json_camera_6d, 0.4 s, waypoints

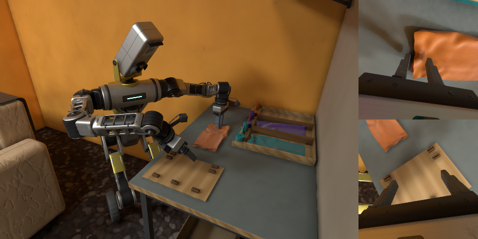R 17 121 829, 48 53 70, 64 33 -69, 100. L 220 27 1213, -2 92 40, -53 33 -78, 36. Base. Camera 1321, -1 -90 -44
{"right": {"position": [0.017, 0.121, 0.829], "rotation": [0.602, -0.778, 0.178, 0.637, 0.334, -0.695], "gripper": 0.100}, "left": {"position": [0.220, 0.027, 1.213], "rotation": [0.848, 0.223, -0.481, -0.530, 0.329, -0.782], "gripper": 0.036}, "base": [0.000, 0.000, 0.000]}

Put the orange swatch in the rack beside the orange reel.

{"right": {"position": [0.017, 0.121, 0.829], "rotation": [0.602, -0.778, 0.178, 0.637, 0.334, -0.695], "gripper": 0.100}, "left": {"position": [0.222, 0.018, 1.214], "rotation": [0.851, 0.219, -0.477, -0.524, 0.344, -0.779], "gripper": 0.036}, "base": [0.000, 0.000, -0.001]}
